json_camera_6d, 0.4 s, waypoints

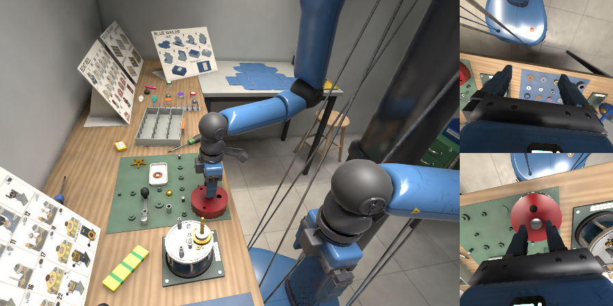R -62 108 774, -9 79 61, 21 62 -76, 38. L 159 222 480, -9 79 61, 21 61 -76, 94. Base. Camera 645, 9 -79 -61
{"right": {"position": [-0.062, 0.108, 0.774], "rotation": [0.973, -0.064, 0.220, 0.212, 0.616, -0.759], "gripper": 0.038}, "left": {"position": [0.159, 0.222, 0.480], "rotation": [0.974, -0.056, 0.218, 0.206, 0.614, -0.762], "gripper": 0.094}, "base": [0.000, 0.000, 0.000]}

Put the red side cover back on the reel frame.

{"right": {"position": [-0.065, 0.133, 0.792], "rotation": [0.974, -0.053, 0.218, 0.204, 0.613, -0.764], "gripper": 0.038}, "left": {"position": [0.159, 0.222, 0.480], "rotation": [0.974, -0.056, 0.218, 0.206, 0.614, -0.762], "gripper": 0.094}, "base": [0.000, 0.000, 0.000]}
